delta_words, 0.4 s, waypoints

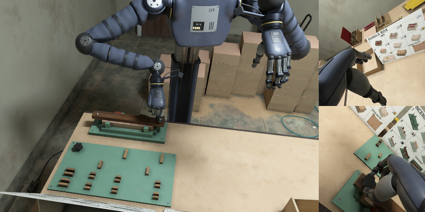R 28 794 861, 0 100 -1, 5 -1 -100, 19, tips 15 23 124, 15 69 125, 6 45 62, -10 43 56, -22 42 51. L 338 439 684, 0 100 0, -14 0 99, 96, tips 15 12 123, 21 -106 124, 4 -106 125, -13 -107 122, -28 -104 102. Base. Camera 902, 2 65 76, 100 -3 0

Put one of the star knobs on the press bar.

R up 1 open 2t500496500i500503500m500500503r500500501l500500501 L right 0 B500500500
